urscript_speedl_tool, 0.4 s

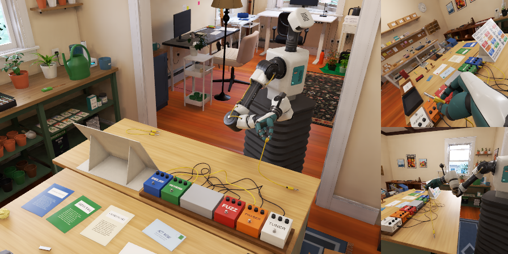R 337 736 1246, 4 49 -87, -100 4 -2, 1, tips 16 35 125, 16 58 126, 7 44 64, -10 42 57, -21 41 52. Base. Camera 1051, 0 48 88, 100 0 0

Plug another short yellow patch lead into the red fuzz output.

speedl(in_tool([-0.103, 0.080, 0.064, -0.24, -0.28, 0.20]), a=5)
rq_move(255)
set_thumb([-0.002, 0.007, -0.003])
set_index([0.001, -0.003, -0.001])
set_middle([0.000, 0.000, 0.000])
set_ring([0.000, 0.000, 0.000])
set_little([0.000, 0.000, 0.000])
set_base([0.000, 0.000, 0.000])
